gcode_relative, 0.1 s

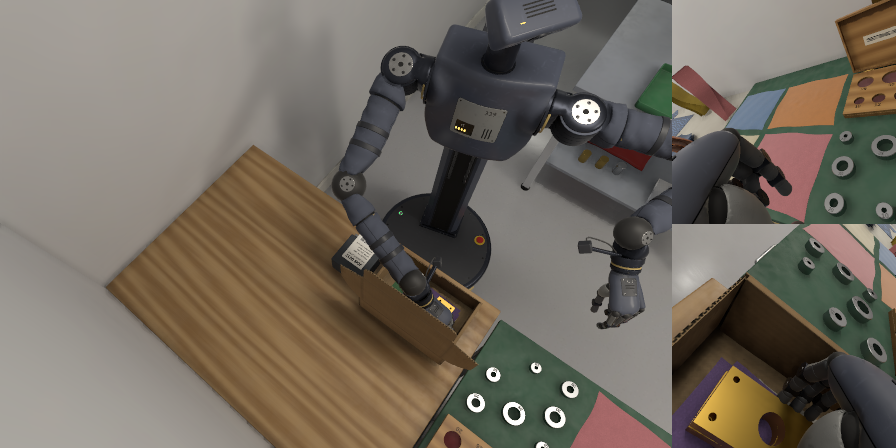R 531 83 37, -2 -4 -100, 27 96 -4, 52, tips 14 13 124, 21 80 125, 4 80 126, -13 80 121, -28 76 109. L 458 421 302, 19 -1 -98, -89 -41 -17, 13, tips 15 -27 124, 15 -67 126, 6 -43 74, -10 -40 66, -22 -39 59. Base. Camera 940 4 1386, -39 -21 -89, -39 92 -5

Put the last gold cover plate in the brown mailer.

T1 G91 G1 X0.0 Y0.0 Z0.0 A0.0 B0.0 C0.0 S37.1
